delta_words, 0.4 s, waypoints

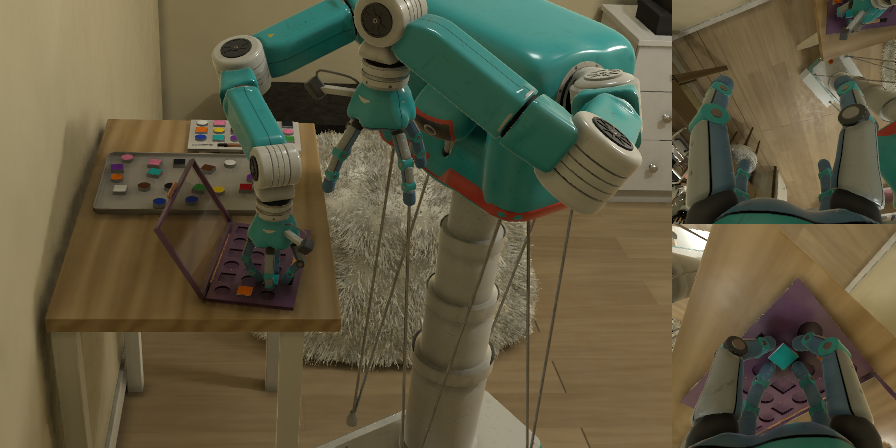R -55 887 1278, 0 100 0, -100 0 9, 30, tips 0 -21 123, 21 0 123, 0 22 123, -22 0 123. L 86 552 1045, 0 100 0, -54 0 84, 126, tips 0 73 123, 73 0 123, 0 -73 123, -73 0 123. Base. Camera 911, 3 52 85, 100 -6 0

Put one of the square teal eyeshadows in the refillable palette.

R right 3 up 8 near 4 open 3t500498500i501500500m500501500r499500500 L right 0 tipaway 0 B500500500
